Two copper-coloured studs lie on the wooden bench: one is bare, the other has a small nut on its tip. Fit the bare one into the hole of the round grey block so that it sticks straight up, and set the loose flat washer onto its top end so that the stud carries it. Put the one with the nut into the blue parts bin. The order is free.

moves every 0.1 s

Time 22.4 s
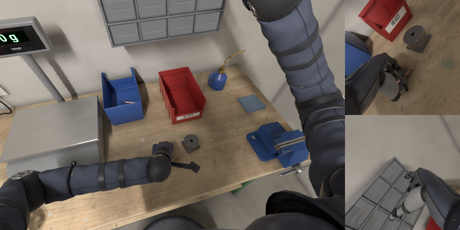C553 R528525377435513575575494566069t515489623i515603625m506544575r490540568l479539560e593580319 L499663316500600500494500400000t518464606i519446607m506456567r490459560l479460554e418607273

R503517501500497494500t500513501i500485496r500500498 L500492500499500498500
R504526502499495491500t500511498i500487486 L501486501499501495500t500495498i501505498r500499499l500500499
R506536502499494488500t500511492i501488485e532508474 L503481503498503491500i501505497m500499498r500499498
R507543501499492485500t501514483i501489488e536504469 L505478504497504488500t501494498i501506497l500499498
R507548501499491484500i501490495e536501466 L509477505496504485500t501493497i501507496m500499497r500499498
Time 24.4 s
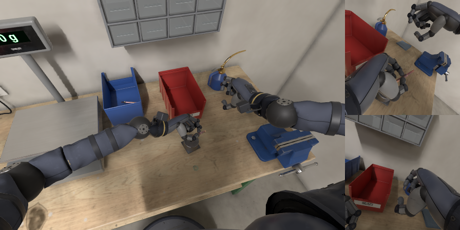C553 R547613355459583537495457590019t517523606i517571607m506544575r490540566l478539559e634555278 L528636329580549465461498408000t517464606i519446608m506455563r490457556l478459551e416603276

R511537474499492485500 L500505500500501495500
R510533477499493486500
R508526482499495489500
R505517488499496493500
R502510493499498496500
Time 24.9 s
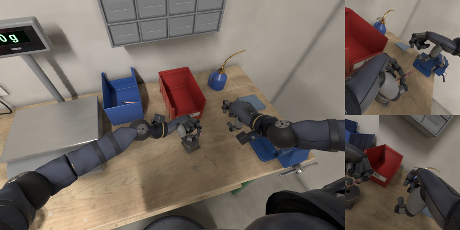C553 R553631343477592532472463589019t517523606i517571607m506544575r490540566l478539559e634555277 L528637329582544464460500409000t517464606i519446608m506455563r490457556l478459551e418607273

hold
R500501499
hold
hold
L501505501499500499500
L502510501
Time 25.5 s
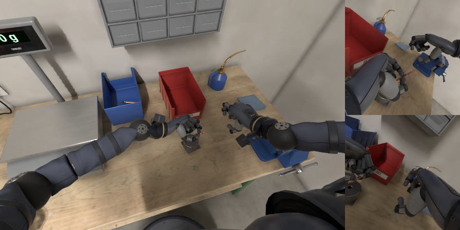C553 R553632342478593531471463589019t517523606i517571607m506544575r490540566l478539559e634555277 L528638329583543464460500408000t517464606i519446608m506455563r490457556l478459551e419608273

L503510500
L502505500500500499500
L502502500499500497500
L501502500498500495500
L500501501498500494500
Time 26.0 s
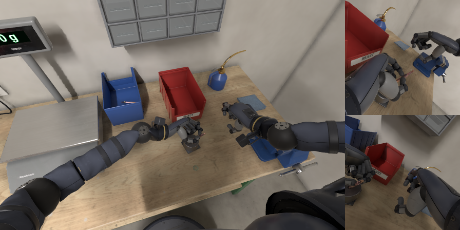C553 R553632342478593531471463589019t517523606i517571607m506544575r490540566l478539559e634555277 L530641329584539463459500409000t517464606i519446608m506455563r490457556l478459551e423612270

L498501501497500493500t502494498
L496501502496500489500
L494501503495500486500
L492501502495500487500
L492501502496500489500
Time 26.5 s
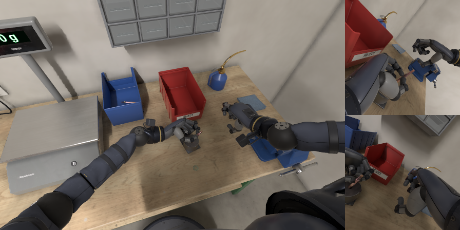C553 R553632342478593531471463589019t517523606i517571607m506544575r490540566l478539559e634555277 L528640330590521461460501409000t518464607i519447608m506455563r490457556l478459551e430619263

L494501501498499493500
hold
hold
L500500500
hold
L499501501499501500500
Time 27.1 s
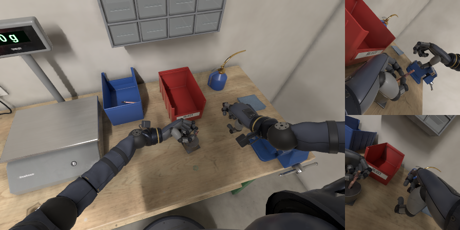C553 R553632342478593531471463589019t517523606i517571607m506544575r490540566l478539559e634555277 L526640331591512461460502408000t518464607i519447608m506455563r490457556l478459551e432621261

L497503501
L495503501499500501500
L495504500499500502500
L495505501500500503500
L496506501501500504500
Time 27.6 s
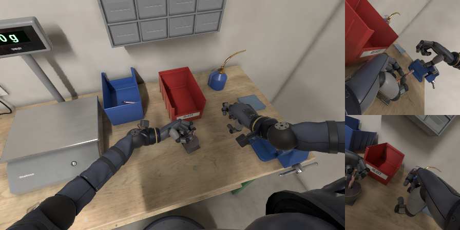C553 R553632342478593531471463589019t517523606i517571607m506544575r490540566l478539559e634555277 L524642331591514460460500408000t518464607i519446608m506455563r490457556l478459551e431620262

L497506501503500507500e491494506
L498506501504500510500
L499506500505500511500
L499506500505500510500
L499506500504500508500
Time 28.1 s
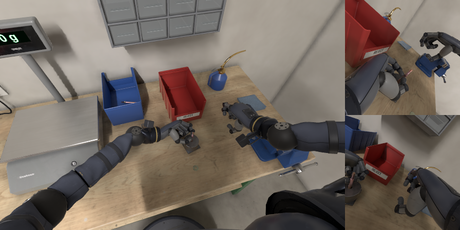C553 R553632342478593531471463589019t517523606i517571607m506544575r490540566l478539559e634556277 L523647332587533462460500408000t518465608i519447608m506455563r490457556l478459551e426617265

L499505500503500507500
hold
hold
hold
Lt500497498i501503498
L500500500t500501500i500501500
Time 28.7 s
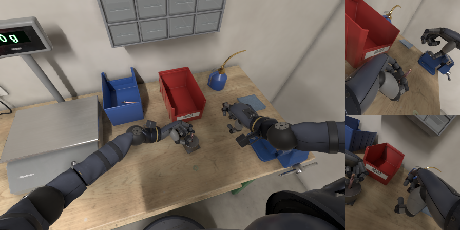C553 R553632342478593531471463589019t517523606i517571607m506544575r490540566l478539559e634556277 L523648332585537463460500408000t518465608i519447608m506455563r490457556l478459551e424616266

Lt500502500i500498500
Lt500503500i499497500
Lt500504500i499495500
Lt499509500i498488500m500501504r500502503l500501503
Lt499510500i498486500m500500506r500502506
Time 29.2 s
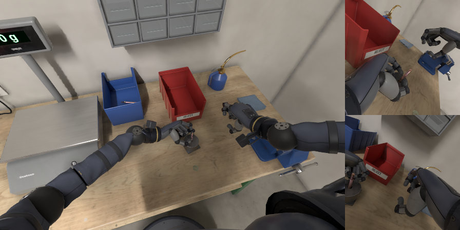C553 R553632342478593531471463589019t517523606i517571607m506544575r490540566l478539559e634555277 L523648332585537463460500408009t518472607i518438608m506456565r490459557l478459553e425616266

Lm500500506r500501505l501502506
Lt499503499m500500506r500501503
Lm500501505r500500502l500500503
Lm500501504r500500502l500500502
Lr500500502l500500502
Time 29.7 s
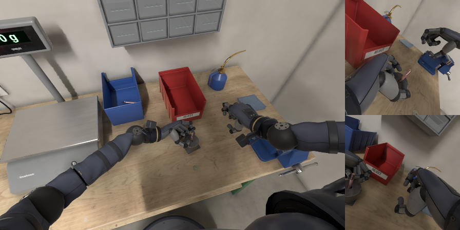C553 R553632342478593531471463589019t517523606i517571607m506544575r490540566l478539559e634555277 L523648332585537463460500408018t517477607i517430608m506457573r490459563l478460558e425615266

R499498500500499500500 L500498500m500500501r500500502
R496497501500497499500 L500495500r500500502
R492494501500493498500 L500489500r500500502
R487490502499490497500 L499481499501499501500
R482487503499486496500 L497471500502497503500
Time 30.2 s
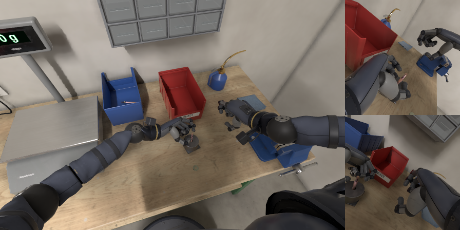C553 R550630343478593529462465586019t517523606i517571608m506544575r490540566l478539559e634555278 L523644332585538463460500408018t517477607i517430608m506457574r490460565l478461559e422614267

R478485502499483495500 L495462501504495504500e468471515
R479485501499484495500 L492460501505493504500
R482489499499486497500 L490465501505492505500
R484493497500488497500 L489469500505493504500e474463513
R484495494500487497500 L488468500505493504500e483489496
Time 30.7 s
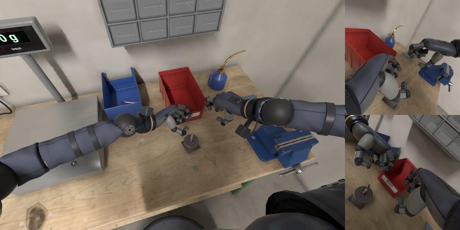C553 R539623342479595521437470571019t517523606i517571607m506544575r490540566l478539559e633561279 L518624333585549479472506404018t517477607i517430608m506457574r490460566l478461559e405595275

R483498489499484496500 L482465501506491506500e487510481
R482502484499483495500 L473465505508488507500
R484507480499482495500 L466473507509488508500
R487512478499481495500 L464488507509488508500
R490514478499481495500 L465505507509488508500
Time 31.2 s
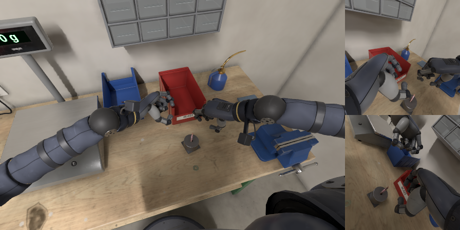C553 R531627332482597513415478547019t517523606i517571608m506544575r490540566l478539559e631567282 L502611337579561505492519402018t517477607i517430608m506457574r490460566l478461559e398599265

R491515477498482495500 L467518507509489507500
R493515477499482495500 L472525505508490506500
R493516477499481495500 L478524504506492505500
R494517477499481494500 L486519502504494504500
R494517478499482495500 L492512502502496503500
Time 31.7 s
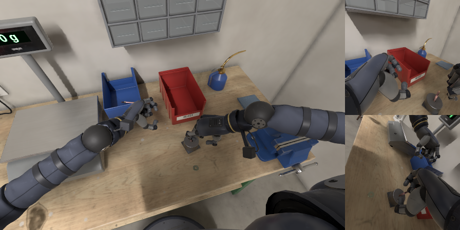C553 R527634321488599506403487519019t517523606i517571608m506544575r490540566l478539559e628573285 L490622339571567523503529404018t517477607i517430608m506457574r490460566l478461559e397608252

R494518479499482495500
R494518479498482495500
R494519481498482495500
R496521484499483495500
R497520489499484495500
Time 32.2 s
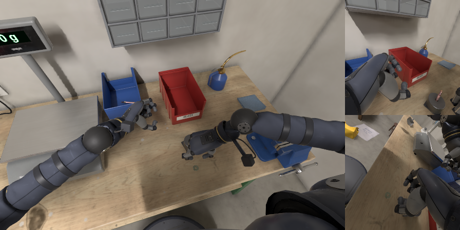C553 R525646309497600501401497484019t517523606i517571608m506544575r490540566l478539559e623582288 L489623340570567524504530405018t517477607i517430608m506457574r490460566l478461559e397609251

R498517493499487496500
R498512497499491498500
R499507499500495499500
R500503500
hold
hold
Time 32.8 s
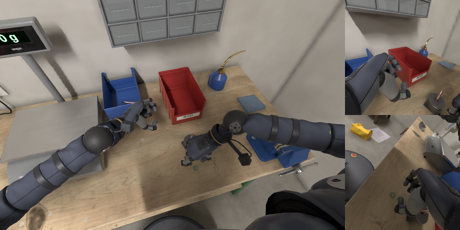C553 R524651308500600500404500472019t517523606i517571608m506544575r490540566l478539559e619587291 L489623340570567524504529405018t517477607i517430608m506457574r490460566l478461559e397609251

R500506500
R501514499
R501521499
R501524499
R501520500
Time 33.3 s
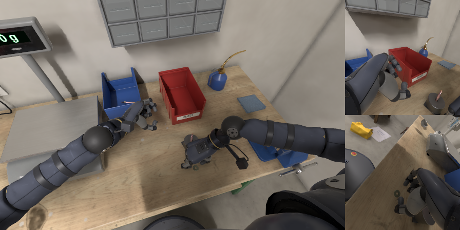C553 R525659308500600500404500472019t517523606i517571608m506544575r490540566l478539559e618590290 L489623340570567524504529405018t517477607i517430608m506457574r490460566l478461559e397609251

R501514500
R500509500
R500505500
R500503500
R500501500
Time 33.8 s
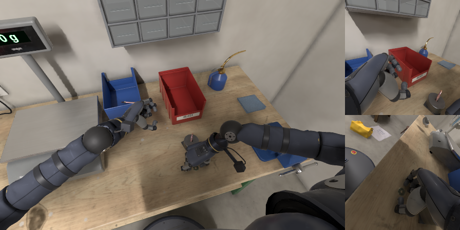C553 R525663308499600500404499472019t517523606i517571607m506544575r490540566l478539559e617592289 L489623340570567524504530405018t517477607i517430608m506457574r490460566l478461559e397609251

hold
Ri500500501
Rt500504500i500496501
Rt501505500
Ri501495500
Ri501495500
R501500500i500495500
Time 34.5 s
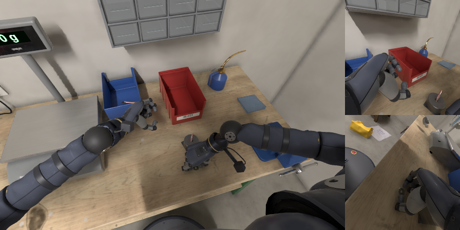C553 R525663308499600500404499472011t518528606i518565607m506544575r490540566l478539559e617592289 L489623340570567524504529405018t517477607i517430608m506457574r490460566l478461559e397609251

Rt500501500i500496500
R500500500t500502500i500496500
R500501500t500503500i501495500
Rt500504500
Rt500501499i500499499m500500499r500501500
Rt500504498i500497498m500500497r500501498l501500498
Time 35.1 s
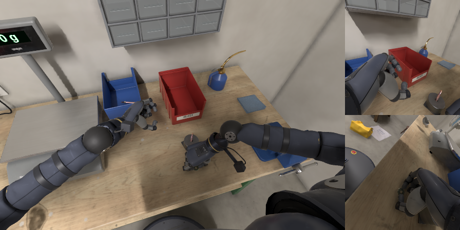C553 R525663308499600500404499472008t518529607i518561608m507544575r490540566l478539559e617592289 L489623340570567524504530405018t517477607i517430608m506457574r490460566l478461559e397609251

Rr500500497
Rt500504498i501496498m500500497r500500497l501500497
Rm500500497r500500497
Rm500500497r500500497l500500498
Rm500500497r500500497l500500498
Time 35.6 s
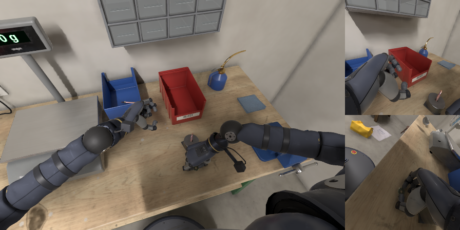C553 R525663308500600500404500472007t518530607i518562608m507544570r490540562l479539556e617592289 L489623340570567524504529405018t517477607i517430608m506457574r490460566l478461559e397609251

hold
Rm500500497r500501498l500501498
R500498500
R500495500
R500486501500500501500m500500498r499501498l500501498
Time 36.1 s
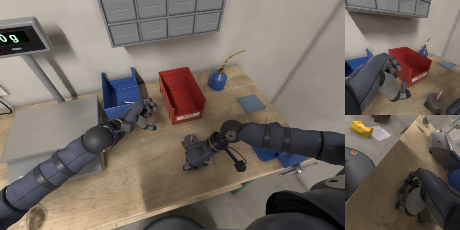C553 R525662308500600500404500472007t518531607i518562608m507544566r490541559l479540553e617591289 L489623340570567524504529405018t517477607i517430608m506457574r490460566l478461559e397609251

R500477502499500503500
R500467507498500507500
R500461513497500510500
R500458520496500513500
R500459527495500515500
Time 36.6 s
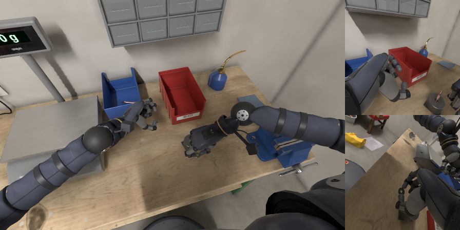C553 R525642315483598495405482473007t518531607i518562608m507544565r490542557l478541552e622584289 L489623340570567524504530405018t517477607i517430608m506457574r490460566l478461559e397609251

R499463532495500515500
R499469534495500515500
R499478532496500515500
R499488528497500513500
R499500519497500510500
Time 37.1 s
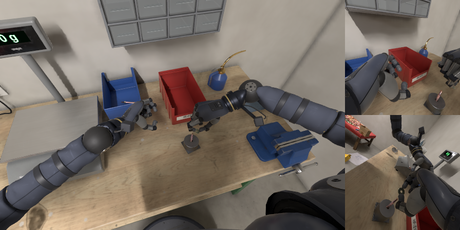C553 R523630331459590488413457475007t518531607i518562608m507544565r490542557l478541552e619586291 L489623340570567524504529405018t517477607i517430608m506457574r490460566l478461559e397609251

R499508512497500508500
R500510506498500506500
R500509502
hold
hold
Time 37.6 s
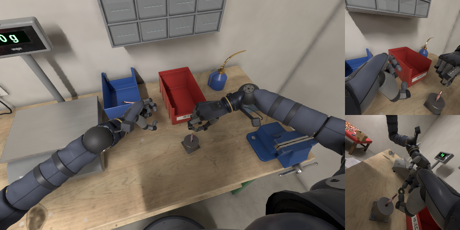C553 R523634333452587486417450476007t518531607i518562608m507544565r490542557l478541552e616591291 L489623340570567524504529405018t517477607i517430608m506457574r490460566l478461559e397609251

hold
R500504499503502501500
R499509498505503502500
R499510498
R498508499
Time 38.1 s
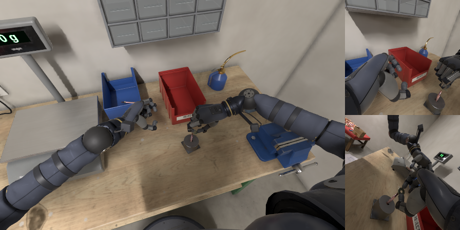C553 R522636333451586491417450476007t518531607i518562608m507544565r490542557l478541552e617592289 L489623340570567524504529405018t517477607i517430608m506457574r490460566l478461559e397609251

R498507499
R498505499
R497502499
R496500499 L500500499
R496500499
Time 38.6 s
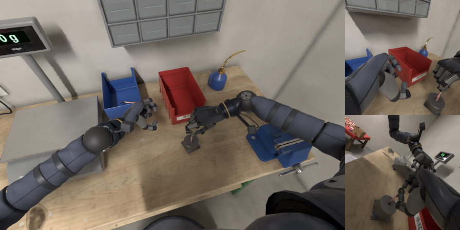C553 R521639332451586491417450476007t518531607i518562608m507544565r490542557l478541552e616593289 L489623340570567524504529405018t517477607i517430608m506457574r490460566l478461559e397609251

R496500499
R497500500
hold
hold
hold
R499500499502500493500
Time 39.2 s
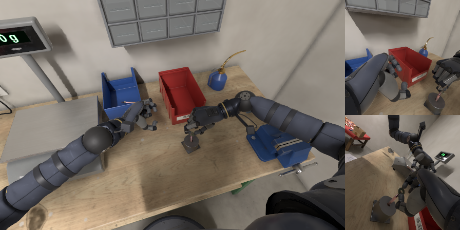C553 R520639332451586491417450476007t518531607i518562608m507544565r490542557l478541552e615594290 L489623340570567524504529405018t517477607i517430608m506457574r490460566l478461559e397609251

R498500498504500485500e503484512
R498499498505500482500
R498500499505500482500
R498501499505500483500
R499502500505500484500
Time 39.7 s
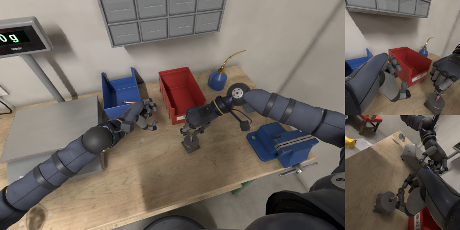C553 R520639332479598499406479473007t518531607i518562608m507544565r490542557l478541552e615587296 L489623340570567524504529405018t517477607i517430608m506457574r490460566l478461559e397609251

R500505500504500487500
R501507500503500490500
R502508500502500493500
R501507501502500495500
R501505500
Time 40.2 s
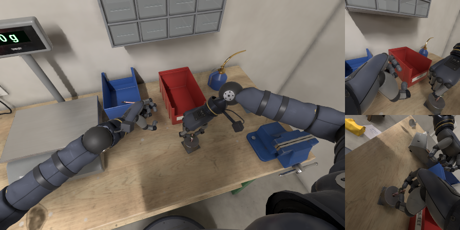C553 R521643332496600504404497472007t518531607i518562608m507544565r490542557l478541552e612587300 L489623340570567524504529405018t517477607i517430608m506457574r490460566l478461559e397609251

R501504500
hold
hold
hold
Rt500502499i500497499
Rt501500500i500499500
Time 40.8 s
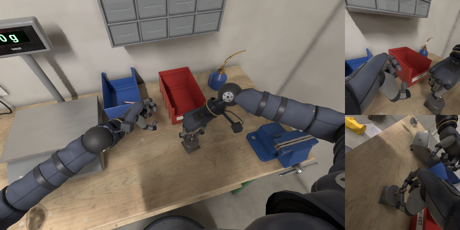C553 R521644332496600504404498472007t518531607i518562608m507544565r490542557l478541552e612587300 L489623340570567524504529405018t517477607i517430608m506457574r490460566l478461559e397609251

Rt500498500i500502500
Rt500497500i500503500
Rt499495501i499505500m500500501
Rt499492501i499509500m500499505r500498503l501498502
Rt499493501m500500506r500499506l501497503
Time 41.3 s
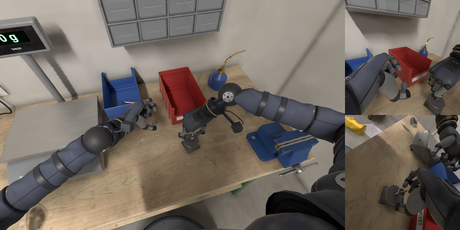C553 R521644332496600504404498472013t518527607i517566608m507544565r490541557l478541552e612587300 L489623340570567524504529405018t517477607i517430608m506457574r490460566l478461559e397609251

Rt499496500m500500506l500499505
Rt499499499m500500505r500500504l500500504
Rr500501503
Rt500500499r500500502l500500502
Rm500500501r500500502
R500499500l500500502
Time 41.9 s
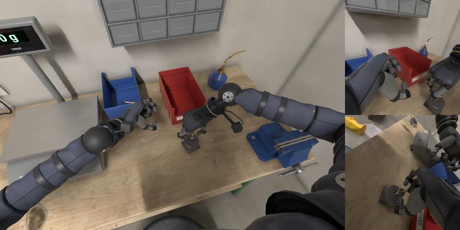C553 R521644332496600504404498472021t517521606i517572608m507543574r490540565l478539558e612587299 L489623340570567524504529405018t517477607i517430608m506457574r490460566l478461559e397609251

R500497500l501500501
R500494500
R500490499
R501484499501500500500
R503478499503500501500
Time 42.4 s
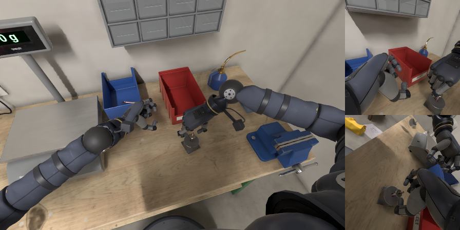C553 R521641332496600505404498472021t517521606i517572608m507543574r490540566l479539559e613586300 L489623340570567524504529405018t517477607i517430608m506457574r490460566l478461559e397609251

R509473498507500503500
R517471496511500504500
R526475494513500505500
R533480493515500507500
R535484493516500507500
